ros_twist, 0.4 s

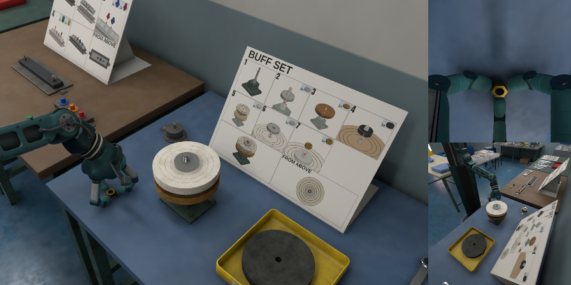R 366 161 -2, 0 0 -100, -100 8 0, 27, tips 0 -21 136, 19 11 136, -19 11 136. Base. Camera 384 -525 726, 26 71 -65, 94 -33 2

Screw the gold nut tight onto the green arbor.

twist: {linear: {x: 0.000, y: 0.000, z: 0.000}, angular: {x: 0.00, y: 0.00, z: 0.00}}
gripper: {position: 0.016}
thumb: {thumb_x: 0.000, thumb_y: 0.009, thumb_z: 0.000}
index: {index_x: -0.011, index_y: -0.007, index_z: 0.000}
middle: {middle_x: 0.011, middle_y: -0.007, middle_z: 0.000}
cmd_vel: {linear: {x: 0.000, y: 0.000}, angular: {z: 0.000}}
